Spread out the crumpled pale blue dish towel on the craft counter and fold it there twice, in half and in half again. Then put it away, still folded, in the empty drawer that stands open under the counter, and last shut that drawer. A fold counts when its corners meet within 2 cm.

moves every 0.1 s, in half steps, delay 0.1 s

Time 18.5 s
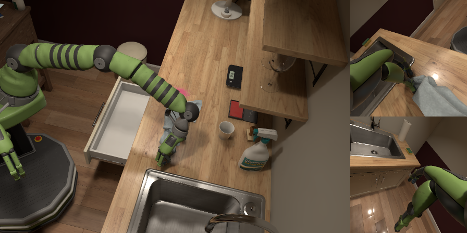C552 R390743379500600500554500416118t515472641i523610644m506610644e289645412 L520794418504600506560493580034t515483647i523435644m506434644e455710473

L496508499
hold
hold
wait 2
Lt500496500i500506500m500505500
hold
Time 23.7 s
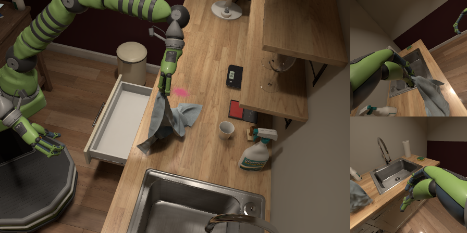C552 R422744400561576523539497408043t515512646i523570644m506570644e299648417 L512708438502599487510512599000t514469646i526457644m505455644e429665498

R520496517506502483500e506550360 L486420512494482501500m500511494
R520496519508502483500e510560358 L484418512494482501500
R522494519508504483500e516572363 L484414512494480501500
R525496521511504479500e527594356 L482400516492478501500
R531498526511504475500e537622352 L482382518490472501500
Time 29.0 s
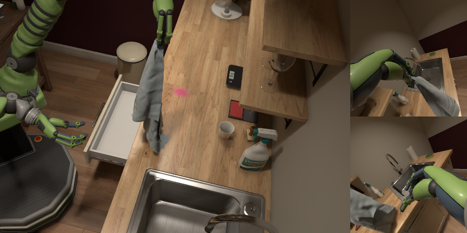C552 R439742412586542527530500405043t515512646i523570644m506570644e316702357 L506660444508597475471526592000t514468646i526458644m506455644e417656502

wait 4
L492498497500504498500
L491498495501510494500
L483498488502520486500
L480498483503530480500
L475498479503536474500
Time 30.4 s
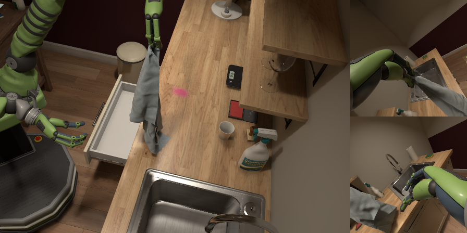C552 R439742412586542527530500405043t515512646i523570644m506570644e316702357 L502660438519595474506526596000t514468646i526458644m506455644e416655502

L471500474504544472500
L471500474504544470500
L471500476504544470500
L473500476504544470500
L473500476504544472500t503468495
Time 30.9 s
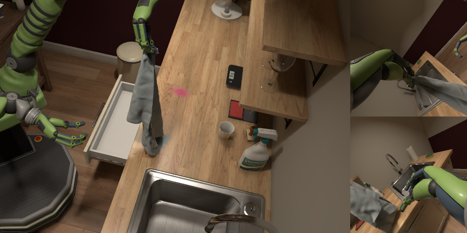C552 R439742412586542527530500405043t515512646i523570644m506570644e316702357 L498660433529590469539519590000t514468646i526458644m506455644e416655501

L473500476504544472500
L473500474504544472500
L473500476504544470500
L475500477504544470500
L475500477504544470500
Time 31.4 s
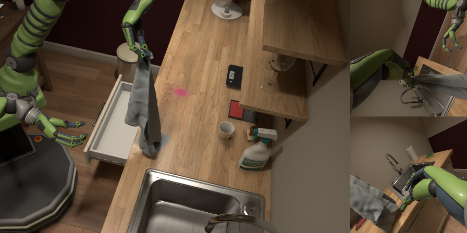C552 R439742412586542527530500405043t515512646i523570644m506570644e316702357 L494661428536585461566507575000t514468646i526457644m506455644e417656499

L475502477504544472500
L475502477504544472500
L475502477504544472500
L477500479504540472500
L480500483505532478500
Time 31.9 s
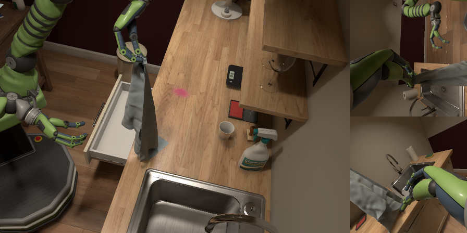C552 R439742412586542527530500405043t515512646i523570644m506570644e316702357 L490661423539578452585490552000t514468646i526457644m506455644e417656497

L483498488504524484500
L489498493501516490500
L492498497501508494500
hold
hold
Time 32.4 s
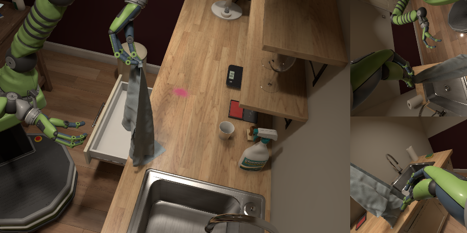C552 R439742412586543527530500405043t515512646i523570644m506570644e316702357 L488661420539575447590480537000t514468646i526457644m506455644e418657495

hold
hold
hold
hold
hold
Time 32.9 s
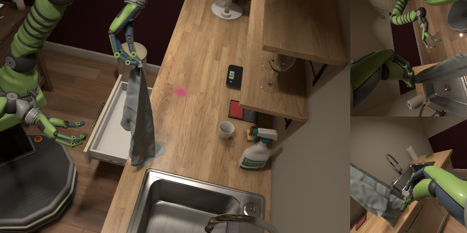C552 R439742412586542527530500405043t515512646i523570644m506570644e316702357 L488661420539575447590479537000t514468646i526457644m506455644e418657495

hold
hold
hold
hold
hold
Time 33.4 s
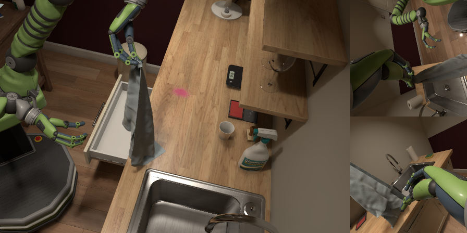C552 R439742412586542527530500405043t515512646i523570644m506570644e316702357 L488661420539575447590479537000t514468646i526457644m506455644e418657495

hold
hold
hold
hold
hold
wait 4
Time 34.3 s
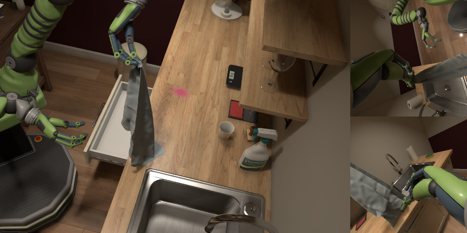C552 R439742412586542527530500405043t515512646i523570644m506570644e316702357 L488661420539575447590479537000t514468646i526457644m506455644e418657495

hold
hold
hold
hold
hold
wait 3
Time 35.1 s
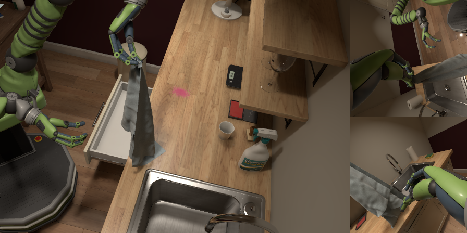C552 R439742412586542527530500405043t515512646i523570644m506570644e316702357 L488661420539575447590479537000t514468646i526457644m506455644e418657495

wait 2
R497500494500496502500t500505500i500495500m500495500e493506493 L492500499
R498502484495492507500e486514484 L489504494500502500500
R500508468492486515500e475518475 L483510488500504498500
R502512456487478523500t500507501i500496499e465506475 L480514483500506498500
R503516446484474530500t499501500i500499500e460488481 L477518479502508498500
R504516440480470532500 L473522476502508498500
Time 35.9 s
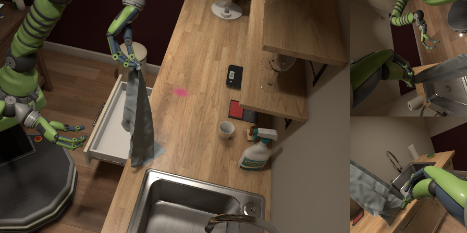C552 R440744409582549531536499407032t515518647i523564644m506565644e313704354 L486663418539575446591479536000t514468646i526457644m506455644e417656496

R504516438479468534500 L473522474502510498500
R504518436479466534500e472448511 L471524474502510498500
R504516436481466534500 L471524476502510498500
R506516438482466532500 L471524476502510498500
R508516439487466524500 L471524476500510498500
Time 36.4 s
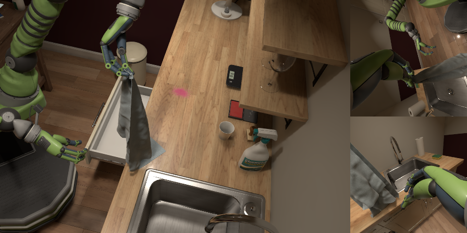C552 R440749397560570538555498417031t515518647i523564644m506565644e307697354 L482667413536575445593478530000t514468646i526457644m506455644e415655496

R508518439496466516500 L471524474500510498500
R510522439508466503500 L473524474502508498500
R512524439519466492500 L471524474502508498500
R514524441526468483500 L471524474502508498500
R516524442531468480500 L471524474502510498500
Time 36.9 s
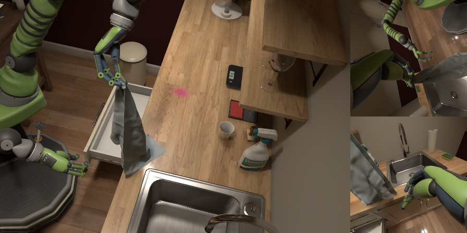C552 R441754386543576549573503432031t515518647i523564644m506565644e305700352 L477673408534576444594476524000t514468646i526457644m506455644e413654497

R518526442533468476500 L471524476502510498500
R518526440533468476500 L473522474502510498500
R518526440533468476500 L473524474500510498500
R518526442533468476500 L473522474500510500500
R517528444533468476500 L473522478502508500500
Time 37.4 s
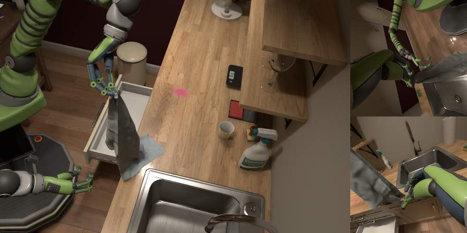C552 R445758376539557572586505450031t515518647i523564644m506565644e305732343 L472678403531576443595475518000t514468646i526457644m506455644e412653496

R515528449531470478500 L474518481502508498500
R511524459527474481500 L480514485
R506518472520482486500 L485510490
R502510484 L491504495500502500500
hold
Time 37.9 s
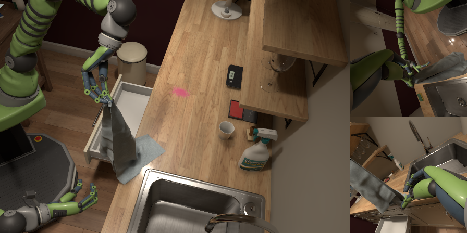C552 R448762367530537588595501468031t515518647i523564644m506565644e315756349 L468682399529576442596474513000t514468646i526457644m506455644e412653496

R498500498502498498500
hold
hold
hold
hold
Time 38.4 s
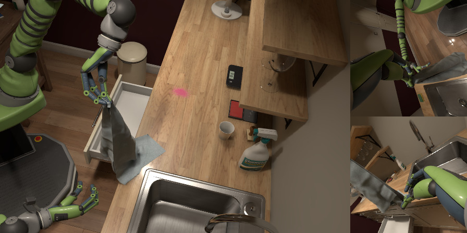C552 R448763366528534590595500470031t515518647i523564644m506565644e317758351 L468682398528576442596474513000t514468646i526457644m506455644e412653496

hold
hold
hold
hold
hold
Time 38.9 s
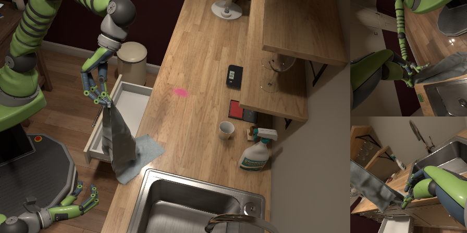C552 R448763366528534590595500470031t515518647i523564644m506565644e317758351 L468682398528576442596475513000t514468646i526457644m506455644e412653496

hold
hold
hold
hold
hold
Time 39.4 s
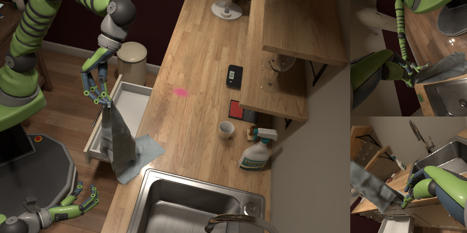C552 R448763366528534590595500470031t515518647i523564644m506565644e317758351 L468682398528576442596475513000t514468646i526457644m506455644e412653496

hold
hold
R507496509502498498500
R518496520504494499500
R540494537506488499500e572496552
R556494554508484497500e595486573
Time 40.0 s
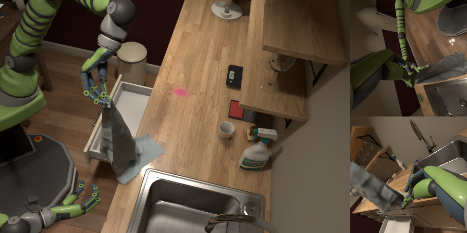C552 R450762368527533591596500471031t515518647i523564644m506565644e318758352 L467682398528576442596474513000t514468646i526457644m506455644e412653496

R562496569510482497500e604482588
R558500578510484497500
R545504576
R529506568504494499500
R517508555
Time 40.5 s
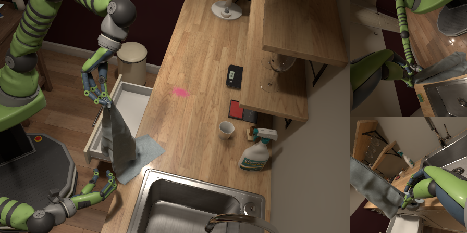C552 R460762381518527595598500481031t515518647i523564644m506565644e335755366 L468682398528576442596475513000t514468646i526457644m506455644e412653495

R507506539
R503502525
R498500512
hold
hold
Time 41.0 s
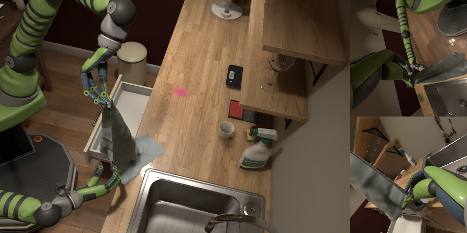C552 R462763387518526595598500482031t515518647i523564644m506565644e337757368 L468682398528576442596475513000t514468646i526457644m506455644e412653496

hold
R497498506
R498500514
R501504526
R501508536
R502510545
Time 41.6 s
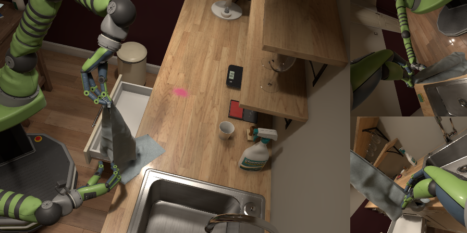C552 R463764389518526595598500482031t515518647i523564644m506565644e336757367 L468682398528576442596475513000t514468646i526457644m506455644e412653495

R502512545
R501508538
R500506528
R498502518
hold
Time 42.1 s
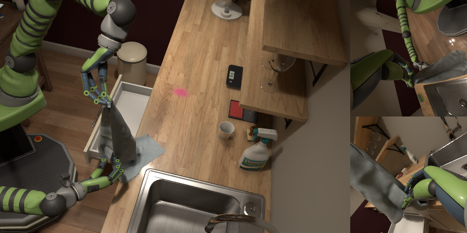C552 R464766396518526595598500482031t515518647i523564644m506565644e335760367 L468682398528576442596475513000t514468646i526457644m506455644e412653495

hold
hold
hold
hold
hold
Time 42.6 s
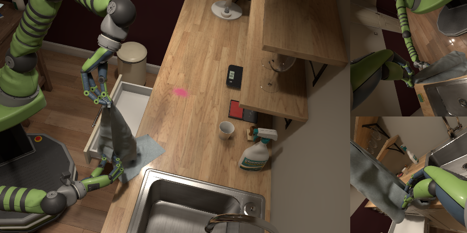C552 R464766397518526595598500482031t515518647i523564644m506565644e335761367 L468682398528576442596475513000t514468646i526457644m506455644e412653495

hold
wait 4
R498498500t500498500i500502500m500501500
Rt500493499i500507500m500506500
R500498498t500490499i500509500m500509500
R502498496m500507500
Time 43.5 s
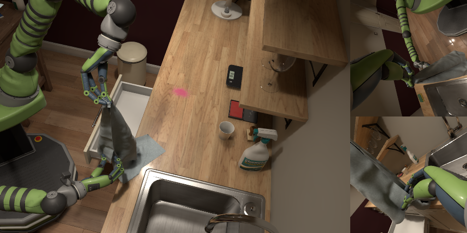C552 R464766397518526595598500482038t515515646i523568644m506568644e335760367 L468682398528576442596475513000t514468646i526457644m506455644e412653495

R502500496
R502500496t500498500
R502500496
hold
hold
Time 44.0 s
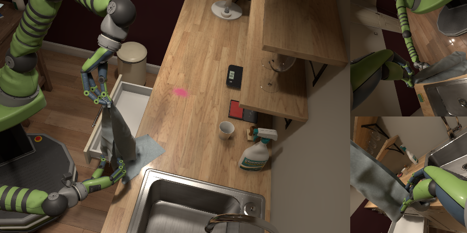C552 R465767396518526595598500482050t515508646i523573644m506573644e337760368 L468682398528576442596475513000t514468646i526457644m506455644e412653495

hold
hold
hold
hold
hold
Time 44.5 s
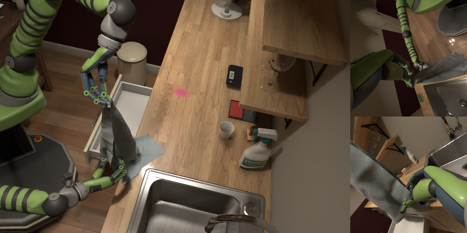C552 R465767396518526595598500482050t515508646i523573644m506573644e337759369 L468682398528576442596475513000t514468646i526457644m506455644e412653495

hold
Rt500505500i500495500m500495500
R498496504t500510500
R497496506t500505500i500495500m500495500
R497496508t500505500i500495500m500495500
R497496508i500495500m500495500
Rt500504501i500499500m500499500
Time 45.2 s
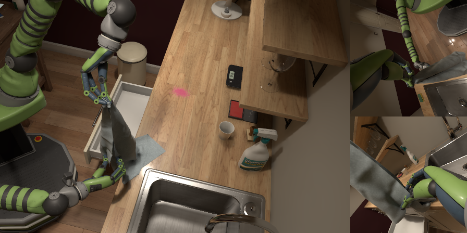C552 R465766397518526595598500482034t515517647i523566644m506566644e337759369 L468682398528576442596475513000t514468646i526457644m506455644e412653495

R495498505t500511501i499496499m500498499
R496498503t500499500i500499500m500499500
Rt500502499i500496500m500495500
Rt500501499i501497501
Ri500496500m500495500
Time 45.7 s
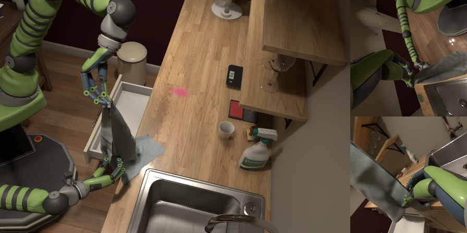C552 R465767397518526595598500482026t515521647i523562644m506562643e337760369 L468682398528576442596475513000t514468646i526457644m506455644e412653495

Rt500505500i500495500m500495500
Rt500505500i500495500
Rt500505500i500495500m500495500
Rt500504499i500495500m500495500
Rt500504499i500495500m500495500
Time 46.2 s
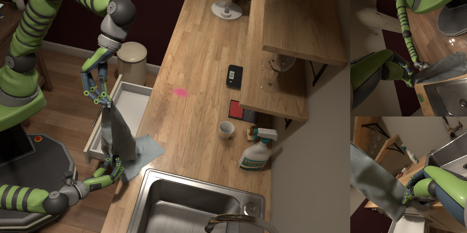C552 R465767397518526595598500482011t515529646i523555644m506555644e337760369 L468682398528576442596475513000t514468646i526457644m506455644e412653495

Rt500504499i500495500m500495500
Rt500505499i500495500m500495500
Rt500505499i500495500m500495500
Rt500505499i500494500m500495500
Rt499500500i499493499m500495500
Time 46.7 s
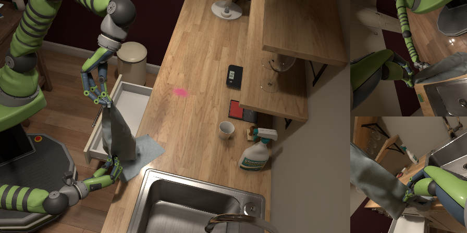C552 R465767397518526595598500482000t515535646i524549645m506548644e337760369 L468682398528576442596475513000t514468646i526457644m506455644e412653495

Ri499497499m500494499
Rt500502500i499496498m500498499
Rt500509500i498494497m500498498
Rt501515499i497490496m500496497
Rt501518498i497489495m500495497
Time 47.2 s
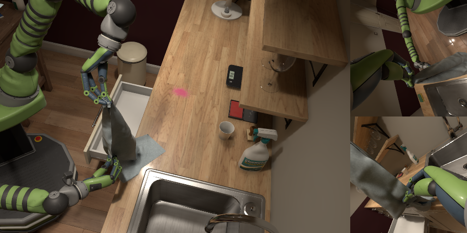C552 R465767397518526595598500482000t515534646i524547645m506547645e337760369 L468682398528576442596475513000t514468646i526457644m506455644e412653495

hold
hold
hold
hold
hold
hold
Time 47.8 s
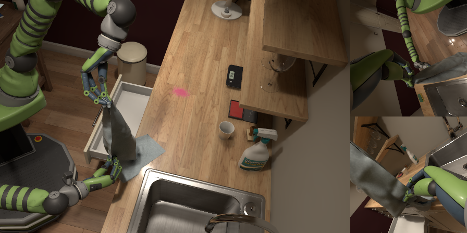C552 R465767397518526595598500482000t515535646i524547645m507547645e337760369 L468682398528576442596475513000t514468646i526457644m506455644e412653495

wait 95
Rm499494497
hold
hold
hold
hold
hold
hold
hold
hold
hold
hold
hold
hold
R496484503500502500500t502525496i495485492m500492495 L505494505496496499500
R493470505500504500500t503532494i494481490m500490494 L517490508492492499500
R491444509500510500500e476490471 L538482515484482498500
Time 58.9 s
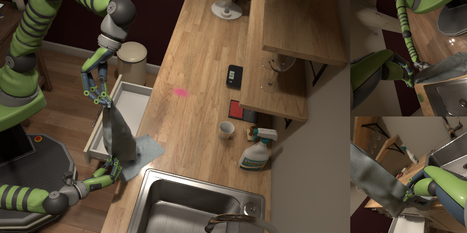C552 R465766398518526595598500482000t515535646i524546645m506547644e337760369 L468682398528576442596475513000t514468646i526457644m506455644e412653496

R488422513502516498500t503532494e465482457 L556474517478476497500
R488402515502520498500e458470452 L570468521472468496500
R486390518502524498500e460452448 L580466524468466496500
R486384518502524498500 L583466527466464496500
R483382520502524498500 L587466527466462496500
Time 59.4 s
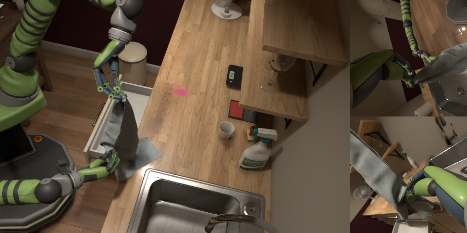C552 R465752400527525593596500472000t514536646i523547645m506546644e331755361 L479678401539567437592477531000t514468646i526457644m506455644e411652500

R483382520502524498500 L587464525466462496500
R483382520502524498500 L588464523466462496500
R483384520502524498500 L588464523464462495500
R485384520502524498500e465350491 L586464523464462497500
R485384520502524498500e467334508 L586464523464462495500
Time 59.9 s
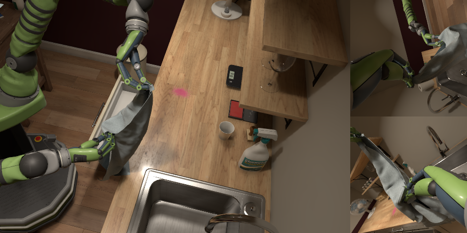C552 R463730403542524587590500457000t514536646i523547645m506546644e323735353 L498670405556552435580485558000t514468646i526457644m506455644e410652503

R487382521500524500500e466320528 L588464522466462496500
R492378517500524500500e469312550 L591466512466462496500
R497374510500526500500e473314571 L595470498466462496500
R508368499502528498500 L600472479466462496500
R515362490502530498500 L602476459464462495500
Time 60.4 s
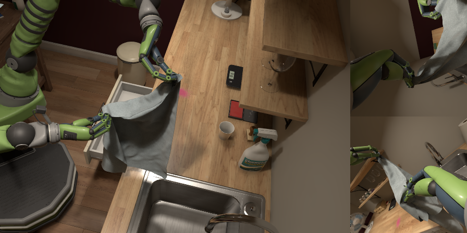C552 R463707406556523580582500443000t514536646i523547645m506546644e317700358 L517663408573536442563500578000t514468646i526458644m506455644e412653504

R522358483502530498500 L606478445464462495500
R527356481502530498500 L609480438464462497500
R529354482502530498500 L609480436466460498500
R529354482500530498500e522440594 L609480434466462496500
R528360484500530498500e529458584 L604478433466462496500
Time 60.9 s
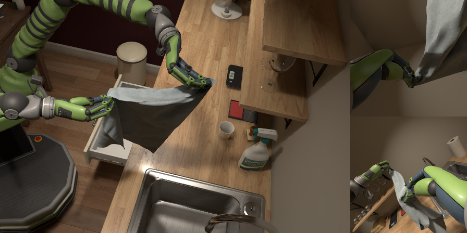C552 R469681403570522568570500428000t514536646i523547645m507546644e316676377 L540659400586524455541518589000t514468646i526458644m506455644e423660496

R526370485500528498500e535474575 L599480438468466496500
R522394489500524498500e536488561 L579482448474472497500
R513420492500518498500 L557486461480478495500
R505452495 L533490478
R498474498500506500500
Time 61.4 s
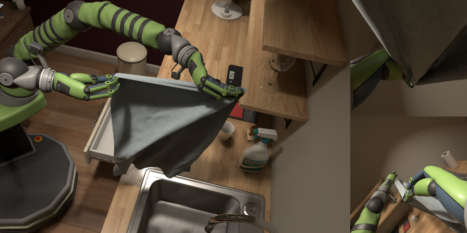C552 R475658399581521555556500417000t514536646i523547645m507547644e322671390 L558655389594516471522535591000t513468646i526458644m506455644e434672481

hold
hold
R492498501
R492498499500500498500 L502500500
hold
